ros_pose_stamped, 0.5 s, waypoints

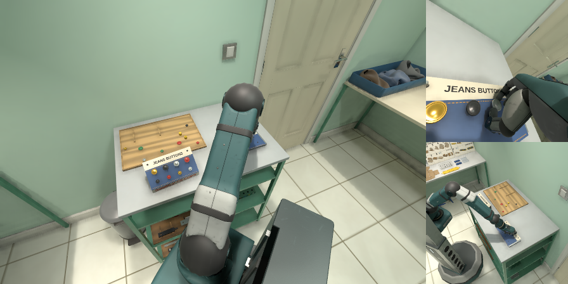R 186 -617 19, 0 0 -100, 18 -98 0, 11, tips 18 28 107, 18 64 108, 7 44 69. Base. Head -60 46. Camera -20 103 748, 35 -60 -72, -87 -50 0
pose: {position: {x: 0.1864, y: -0.6165, z: 0.0192}, orientation: {x: 0.996, y: 0.089, z: 0.000, w: 0.001}}
gripper: {position: 0.0107}
thumb: {thumb_x: 0.0180, thumb_y: 0.0281, thumb_z: 0.1070}
index: {index_x: 0.0182, index_y: 0.0639, index_z: 0.1078}
middle: {middle_x: 0.0065, middle_y: 0.0438, middle_z: 0.0687}
base: {forward: 0.0000, left: 0.0000, turn_left: 0.000}
head: {pan: -1.049, tilt: 0.800}

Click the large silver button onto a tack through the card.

pose: {position: {x: 0.1865, y: -0.6166, z: 0.0124}, orientation: {x: 0.996, y: 0.090, z: 0.001, w: 0.001}}
gripper: {position: 0.0000}
thumb: {thumb_x: 0.0180, thumb_y: 0.0353, thumb_z: 0.1039}
index: {index_x: 0.0188, index_y: 0.0555, index_z: 0.1043}
middle: {middle_x: 0.0066, middle_y: 0.0438, middle_z: 0.0639}
base: {forward: -0.0003, left: 0.0000, turn_left: 0.000}
